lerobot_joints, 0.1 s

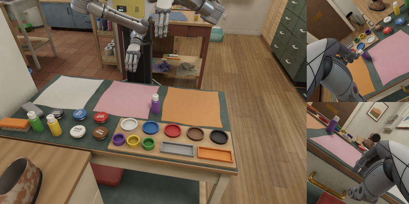R joints 93 9 -97 99 -153 97 -60, 569 130 829, 47 -1 -88, 88 -1 47, 33, tips 14 26 134, 25 75 136, 6 75 135, -11 74 131. L joints 55 61 -26 126 61 -102 59, 615 278 1071, 0 0 -100, -100 0 0, 104, tips 9 10 133, 25 -112 135, 7 -113 135, -11 -113 131. Torso joints 650. Base. Camera 1505 383 1376, -77 -12 -63, -15 99 0
{"right_j1.pos": 92.9, "right_j2.pos": 8.7, "right_j3.pos": -97.1, "right_j4.pos": 99.5, "right_j5.pos": -153.2, "right_j6.pos": 96.9, "right_j7.pos": -59.6, "right_grip.pos": 32, "right_thumb_x.pos": 14.5, "right_thumb_y.pos": 25.7, "right_thumb_z.pos": 134.1, "right_index_x.pos": 24.6, "right_index_y.pos": 74.8, "right_index_z.pos": 135.6, "right_middle_x.pos": 6.3, "right_middle_y.pos": 74.9, "right_middle_z.pos": 135.3, "right_ring_x.pos": -11.1, "right_ring_y.pos": 74.5, "right_ring_z.pos": 131.3, "left_j1.pos": 54.6, "left_j2.pos": 61.4, "left_j3.pos": -26.0, "left_j4.pos": 126.0, "left_j5.pos": 60.8, "left_j6.pos": -101.8, "left_j7.pos": 58.9, "left_grip.pos": 100, "left_thumb_x.pos": 8.8, "left_thumb_y.pos": 9.9, "left_thumb_z.pos": 133.1, "left_index_x.pos": 24.9, "left_index_y.pos": -112.5, "left_index_z.pos": 134.8, "left_middle_x.pos": 6.5, "left_middle_y.pos": -112.6, "left_middle_z.pos": 135.3, "left_ring_x.pos": -11.4, "left_ring_y.pos": -113.3, "left_ring_z.pos": 131.3, "t1.pos": 649.7, "forward.pos": 0.0, "left.pos": 0.0, "turn_left.pos": 0.0}

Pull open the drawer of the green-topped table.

{"right_j1.pos": 93.7, "right_j2.pos": 1.6, "right_j3.pos": -102.7, "right_j4.pos": 90.7, "right_j5.pos": -152.8, "right_j6.pos": 93.2, "right_j7.pos": -55.4, "right_grip.pos": 25, "right_thumb_x.pos": 15.5, "right_thumb_y.pos": 29.7, "right_thumb_z.pos": 134.1, "right_index_x.pos": 24.6, "right_index_y.pos": 71.3, "right_index_z.pos": 135.6, "right_middle_x.pos": 6.3, "right_middle_y.pos": 71.5, "right_middle_z.pos": 135.3, "right_ring_x.pos": -11.1, "right_ring_y.pos": 71.3, "right_ring_z.pos": 131.3, "left_j1.pos": 54.5, "left_j2.pos": 61.3, "left_j3.pos": -26.1, "left_j4.pos": 126.0, "left_j5.pos": 60.7, "left_j6.pos": -101.8, "left_j7.pos": 59.0, "left_grip.pos": 100, "left_thumb_x.pos": 8.8, "left_thumb_y.pos": 9.9, "left_thumb_z.pos": 133.1, "left_index_x.pos": 24.9, "left_index_y.pos": -112.5, "left_index_z.pos": 134.8, "left_middle_x.pos": 6.5, "left_middle_y.pos": -112.6, "left_middle_z.pos": 135.3, "left_ring_x.pos": -11.4, "left_ring_y.pos": -113.3, "left_ring_z.pos": 131.3, "t1.pos": 651.0, "forward.pos": 0.1, "left.pos": 0.1, "turn_left.pos": 0.0}
